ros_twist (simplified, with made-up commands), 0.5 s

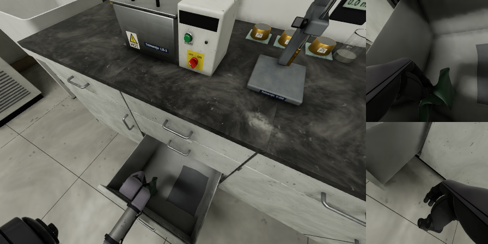R 131 -270 357, -43 0 -90, 90 0 -43, 41, tips 15 19 124, 23 75 125, 5 75 125, -11 40 66, -27 38 59. L 235 294 288, -20 -22 -95, -66 -69 30, 0, tips 15 -40 124, 21 -50 126, 5 -47 125, -12 -43 55, -28 -40 51. Base. Head 29 57. Camera 221 33 1170, 47 26 -84, 48 -88 0

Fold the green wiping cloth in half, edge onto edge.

right_twist: {linear: {x: 0.000, y: 0.000, z: 0.000}, angular: {x: 0.00, y: 0.00, z: 0.00}}
right_gripper: {position: 0.042}
right_thumb: {thumb_x: 0.000, thumb_y: 0.000, thumb_z: 0.000}
right_index: {index_x: 0.000, index_y: 0.000, index_z: 0.000}
right_middle: {middle_x: 0.000, middle_y: 0.000, middle_z: 0.000}
right_ring: {ring_x: 0.000, ring_y: 0.000, ring_z: 0.000}
right_little: {little_x: 0.000, little_y: 0.000, little_z: 0.000}
left_twist: {linear: {x: 0.003, y: 0.001, z: -0.010}, angular: {x: 0.00, y: 0.00, z: 0.00}}
left_gripper: {position: 0.000}
left_thumb: {thumb_x: 0.000, thumb_y: 0.000, thumb_z: 0.000}
left_index: {index_x: 0.000, index_y: 0.000, index_z: 0.000}
left_middle: {middle_x: 0.000, middle_y: 0.000, middle_z: 0.000}
left_ring: {ring_x: 0.000, ring_y: 0.000, ring_z: 0.000}
left_little: {little_x: 0.000, little_y: 0.000, little_z: 0.000}
cmd_vel: {linear: {x: 0.000, y: 0.000}, angular: {z: 0.000}}
head: {pan: 0.00, tilt: 0.00}
